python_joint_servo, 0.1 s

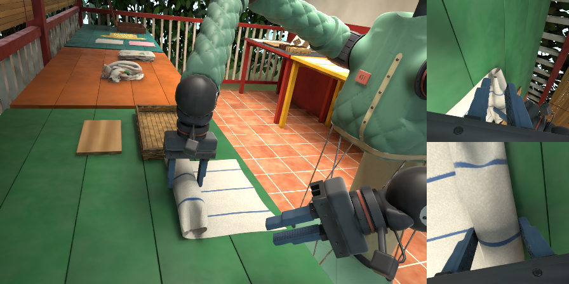R joints 112 -3 -129 76 -58 59 -24, 833 202 839, 5 0 -100, 100 -4 5, 59. L joints 66 85 -74 118 80 -27 -85, 744 454 904, 72 -43 -54, 47 -28 84, 22. Torso joints 554. Camera 986 750 1226, -32 -84 -44, -95 31 11
right.servo_j([1.951, -0.056, -2.247, 1.330, -1.013, 1.026, -0.416])
right.gripper.move(0.059)
left.servo_j([1.149, 1.485, -1.285, 2.064, 1.389, -0.470, -1.476])
left.gripper.move(0.022)
torso.move(0.554)

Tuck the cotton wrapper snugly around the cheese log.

right.servo_j([1.959, -0.052, -2.244, 1.360, -1.071, 1.004, -0.367])
right.gripper.move(0.056)
